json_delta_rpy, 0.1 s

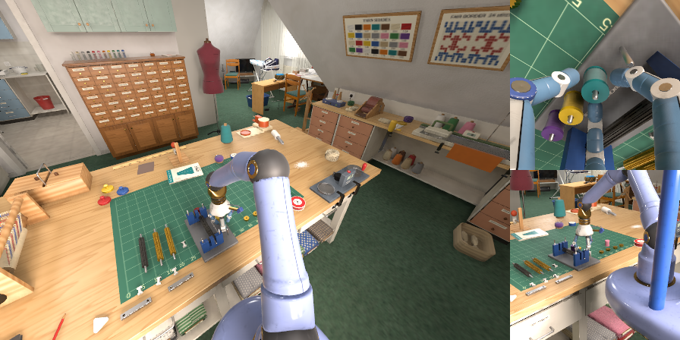R 551 -51 48, 0 0 -100, -22 98 0, 38, tips 0 -27 146, 23 13 146, -24 14 146. Camera 15 105 749, 68 -42 -60, -52 -85 0

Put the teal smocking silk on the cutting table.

{"arm": {"grip": 0.20, "thumb": {"thumb_x": 0.0, "thumb_y": 5.1, "thumb_z": 0.0}, "index": {"index_x": -4.1, "index_y": -2.7, "index_z": 0.0}, "middle": {"middle_x": 4.6, "middle_y": -2.6, "middle_z": 0.0}}}
